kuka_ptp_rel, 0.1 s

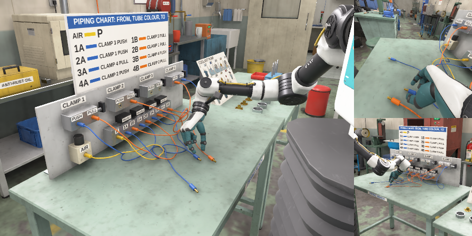R joints 3 47 89 91 -79 -34, 374 -351 41, -30 37 -88, 78 63 0, 13, tips 15 27 124, 15 67 125, 7 43 74, -10 40 66, -22 39 60. Torso joints 389. Base. Camera 353 537 528, 10 -92 -38, -99 -11 1

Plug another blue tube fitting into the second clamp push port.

PTP_REL {A1 0.52, A2 -0.41, A3 -0.55, A4 -0.39, A5 -0.36, A6 -0.19}
